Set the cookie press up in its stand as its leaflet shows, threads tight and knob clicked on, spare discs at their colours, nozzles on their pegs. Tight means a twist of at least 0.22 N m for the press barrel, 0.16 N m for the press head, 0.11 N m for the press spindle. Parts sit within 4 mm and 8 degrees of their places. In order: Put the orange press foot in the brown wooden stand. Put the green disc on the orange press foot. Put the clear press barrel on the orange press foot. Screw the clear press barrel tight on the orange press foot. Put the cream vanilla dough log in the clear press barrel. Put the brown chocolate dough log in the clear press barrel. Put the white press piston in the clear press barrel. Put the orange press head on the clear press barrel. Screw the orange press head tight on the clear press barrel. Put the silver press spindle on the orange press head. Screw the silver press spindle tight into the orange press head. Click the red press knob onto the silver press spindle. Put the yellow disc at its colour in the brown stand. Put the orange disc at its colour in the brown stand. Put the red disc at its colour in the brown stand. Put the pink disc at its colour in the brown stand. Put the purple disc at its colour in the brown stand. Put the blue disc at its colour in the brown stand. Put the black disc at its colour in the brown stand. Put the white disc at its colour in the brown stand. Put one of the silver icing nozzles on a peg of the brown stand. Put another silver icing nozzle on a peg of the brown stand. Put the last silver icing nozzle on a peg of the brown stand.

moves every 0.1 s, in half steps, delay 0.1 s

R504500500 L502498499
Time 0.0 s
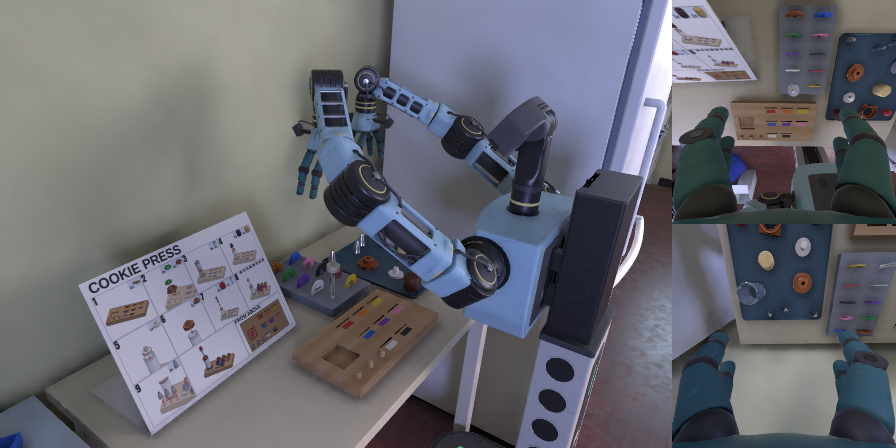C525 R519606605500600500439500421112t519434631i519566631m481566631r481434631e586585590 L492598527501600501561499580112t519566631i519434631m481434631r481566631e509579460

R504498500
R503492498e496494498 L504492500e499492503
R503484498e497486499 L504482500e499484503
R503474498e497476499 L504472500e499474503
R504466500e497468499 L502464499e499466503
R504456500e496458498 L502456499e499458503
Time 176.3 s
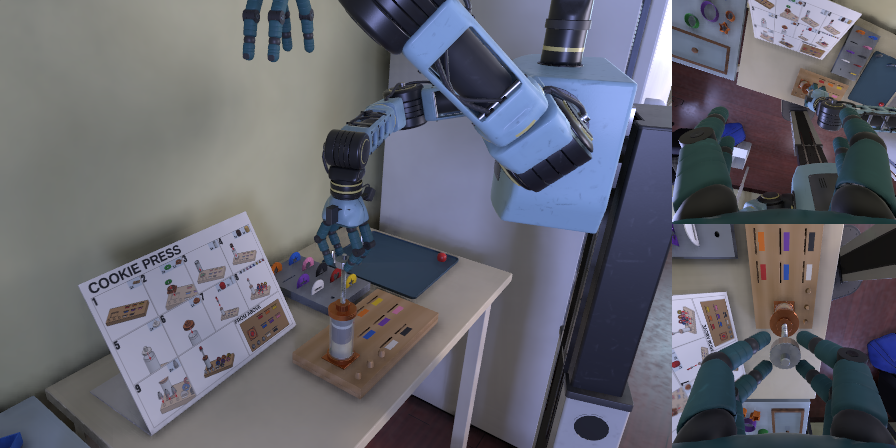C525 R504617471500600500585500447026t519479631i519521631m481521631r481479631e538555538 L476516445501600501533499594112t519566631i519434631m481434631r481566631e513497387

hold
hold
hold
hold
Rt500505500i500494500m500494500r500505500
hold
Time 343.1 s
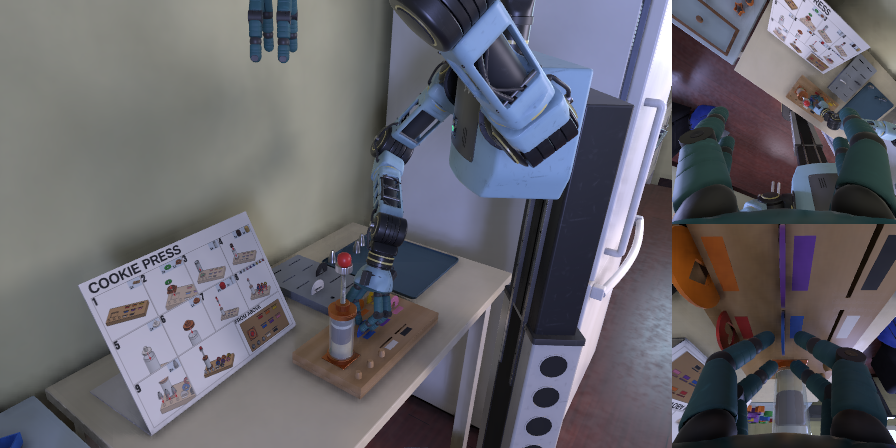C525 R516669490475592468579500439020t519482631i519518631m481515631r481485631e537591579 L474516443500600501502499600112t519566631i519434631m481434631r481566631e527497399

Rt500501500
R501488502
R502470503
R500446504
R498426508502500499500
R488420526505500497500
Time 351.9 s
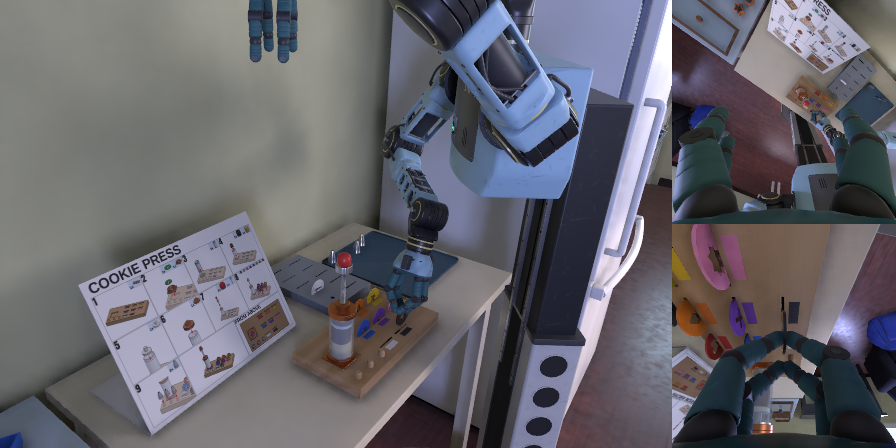C525 R538661494475592468579500439000t519494630i519507631m481505630r481495630e544591585 L474516443500600501502499600112t519566631i519434631m481434631r481566631e527497399

R501500502
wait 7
R503500501
hold
hold
R498508501
R496516500
R497520499
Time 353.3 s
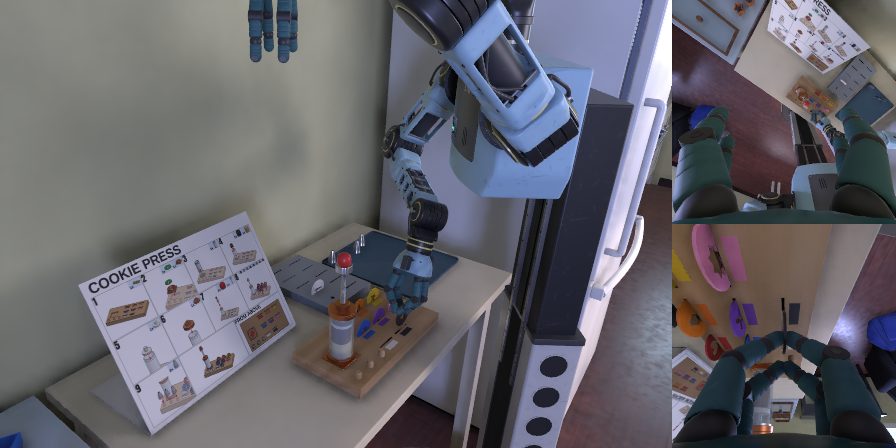C525 R538661494475592468579500439000t519494630i519507631m481505630r481495630e544591585 L474516443500600501502499600112t519566631i519434631m481434631r481566631e527497399

R500520500
Rt499520489i500467476
R503508501
hold
hold
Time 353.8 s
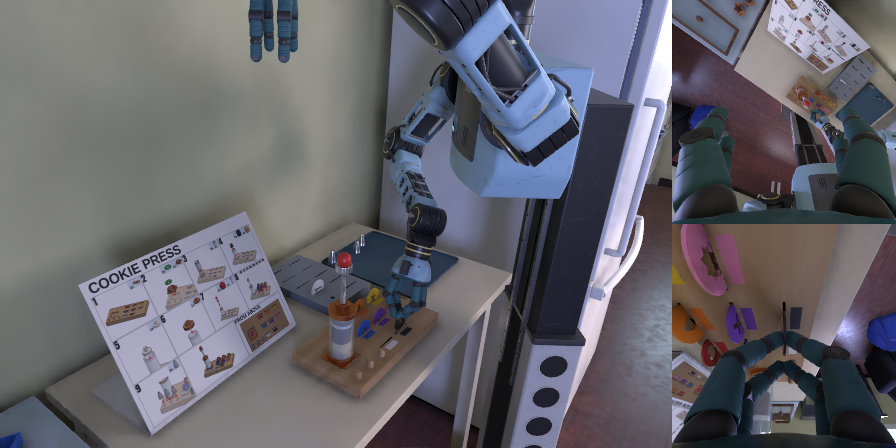C525 R538664494475592468579500439000t518494630i519507631m481505630r481495630e544592584 L474516443500600501502499600112t519566631i519434631m481434631r481566631e527497399

hold
hold
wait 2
R499498503
R498490501
R498488501
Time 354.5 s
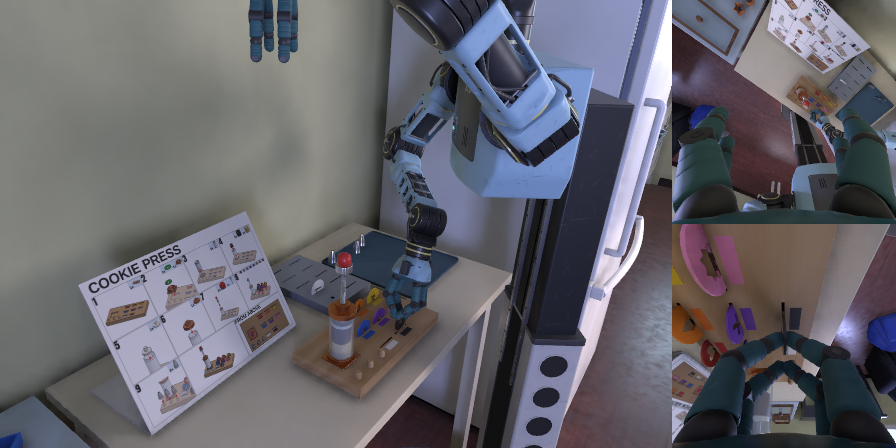C525 R538664494476592468579500439000t518494630i519507631m481505630r481495630e544592584 L474516443500600501502499600112t519566631i519434631m481434631r481566631e526497399

R500486500
hold
R504496502
hold
hold
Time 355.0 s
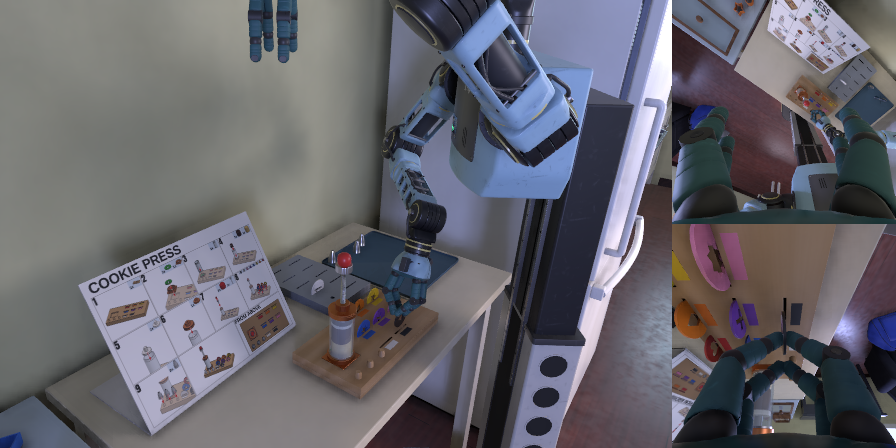C525 R537662494475592468579500439000t518494630i519507631m481505630r481495630e544591585 L474516443500600501502499600112t519566631i519434631m481434631r481566631e527497399

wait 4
R502500499
R503502498
R503504498
R504506500
R504512500
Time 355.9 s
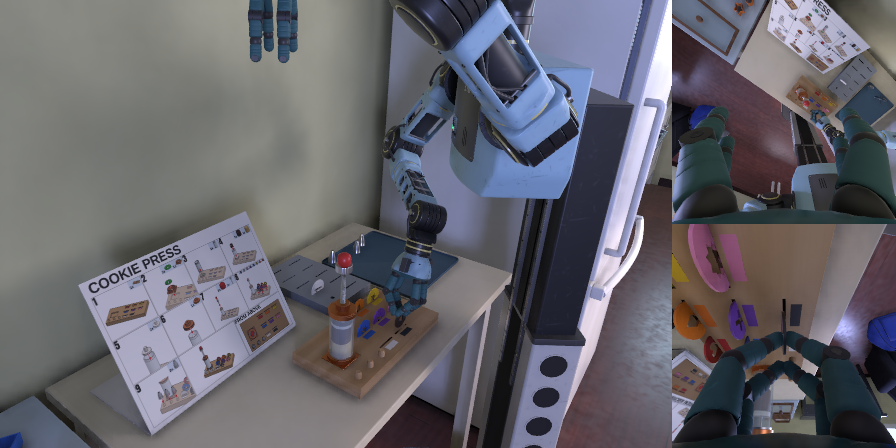C525 R538663494475592468579500439000t518494630i519507631m481505630r481495630e544591585 L474516443500600501502499600112t519566631i519434631m481434631r481566631e527497399

R503516501
R503514501
hold
hold
R498508501
